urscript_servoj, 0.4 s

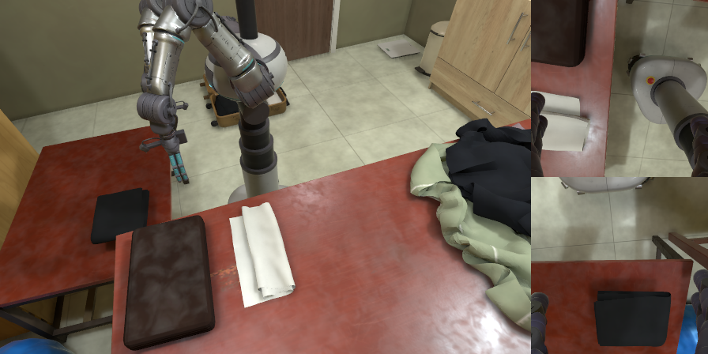R joints 129 -10 48 99 -44 -46 -15, 273 40 861, 0 0 -100, 0 100 0, 83, tips 0 -50 96, 8 49 97, -8 49 97. L joints 156 -8 -33 123 29 -44 41, 258 284 932, 0 0 -100, 1 -100 0, 83, tips 0 50 96, 8 -49 97, -8 -49 97. Torso joints 258. Camera 167 888 1472, -14 -66 -74, -95 29 -8
servoj([2.2548, -0.1816, 0.8445, 1.7363, -0.7761, -0.8029, -0.2606]) # right
rq_move(0) # right
set_thumb([0.000, -0.050, 0.096]) # right
set_index([0.008, 0.049, 0.097]) # right
set_middle([-0.008, 0.049, 0.097]) # right
servoj([2.7152, -0.1468, -0.5708, 2.1469, 0.5065, -0.7637, 0.7083]) # left
rq_move(0) # left
set_thumb([0.000, 0.050, 0.096]) # left
set_index([0.008, -0.049, 0.097]) # left
set_middle([-0.008, -0.049, 0.097]) # left
set_torso([0.258])

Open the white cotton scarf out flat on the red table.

servoj([2.6537, -0.0431, -0.6841, 2.2025, 0.5677, -0.6532, 0.7575]) # left
rq_move(71) # left
set_thumb([0.000, 0.035, 0.096]) # left
set_index([0.008, -0.034, 0.097]) # left
set_middle([-0.008, -0.034, 0.097]) # left
